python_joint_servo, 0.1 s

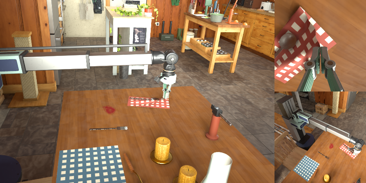R joints 8 94 294 298 0 -94 -41, 1089 -138 823, -1 0 -100, 55 -83 0, 1. Torso joints 495. Base. Camera 644 -1291 1418, 21 88 -43, 98 -21 5
arm.servo_j([0.132, 1.633, 0.294, 0.298, 0.000, -1.639, -0.716])
arm.gripper.move(0.001)
torso.move(0.495)
base.move(0.000, 0.000, 0.000)

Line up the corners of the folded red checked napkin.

arm.servo_j([0.132, 1.633, 0.294, 0.298, 0.000, -1.638, -0.715])
arm.gripper.move(0.000)
